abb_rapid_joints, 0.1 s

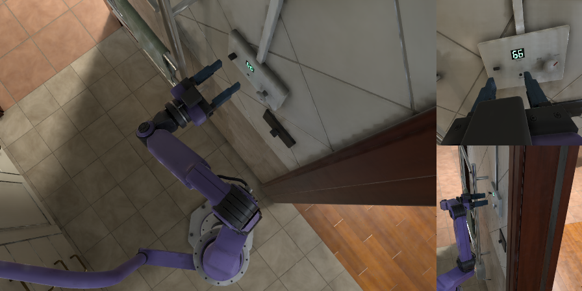R joints 18 -74 3 120 -84 99 123, 439 39 1286, 70 -71 0, -71 -70 0, 56. Camera 157 18 2062, 16 3 -99, 11 -99 -1
MoveAbsJ [18.4,-74.2,3.3,119.6,-84.1,99.3,123.5], vmax, fine, tool0;
g_MoveTo 56.4;

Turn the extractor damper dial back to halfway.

MoveAbsJ [18.2,-76.4,0.3,122.9,-82.7,101.3,123.9], vmax, fine, tool0;
